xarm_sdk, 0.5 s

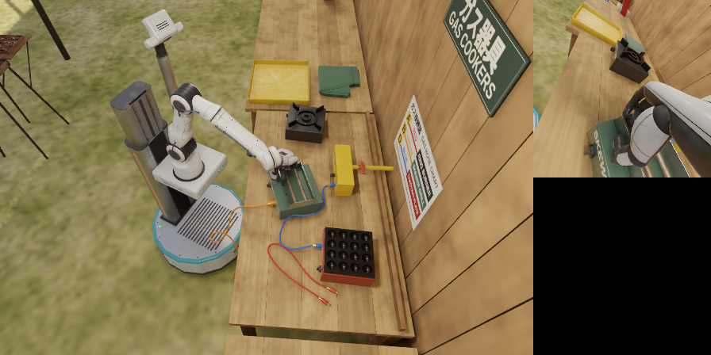R 528 156 909, -1 0 -100, 3 100 0, 30, tips 21 30 160, 23 101 160, 9 62 106, -14 57 94, -30 55 85. Base. Camera 984 -761 2212, -31 52 -80, 88 48 -2
arm.set_servo_cartesian([527.9, 155.6, 908.8, 179.8, -0.3, 178.2])
arm.set_gripper_position(185)
arm.move_thumb(20.7, 30.4, 159.5)
arm.move_index(22.7, 100.6, 160.3)
arm.move_middle(8.7, 62.0, 105.8)
arm.move_ring(-14.3, 57.2, 93.6)
arm.move_little(-30.4, 55.4, 84.7)
base.move(0.0, 0.0, 0.0)

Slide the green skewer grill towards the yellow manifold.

arm.set_servo_cartesian([539.3, 151.3, 910.3, 180.0, -0.2, 176.0])
arm.set_gripper_position(195)
arm.move_thumb(19.4, 28.1, 158.7)
arm.move_index(20.5, 99.6, 159.9)
arm.move_middle(8.7, 62.0, 105.9)
arm.move_ring(-14.4, 57.2, 93.7)
arm.move_little(-30.0, 55.4, 84.7)
base.move(-0.1, 0.0, 0.0)
